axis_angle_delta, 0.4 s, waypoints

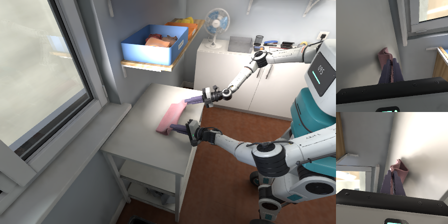R 689 -126 854, 93 20 -32, -31 -6 -95, 8. L 703 121 848, 91 -26 -31, 30 -9 95, 7. Base. Camera 485 739 1545, 28 -70 -66, -94 -35 -2

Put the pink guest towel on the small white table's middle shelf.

right position: -1.7 0.0 -1.2; rotation: -0.37 0.62 -0.70 0.6; gripper: 0.6
left position: -1.8 0.0 -1.3; rotation: 0.23 0.79 -0.57 1.0; gripper: 0.5
base: 0.0 0.0 0.0
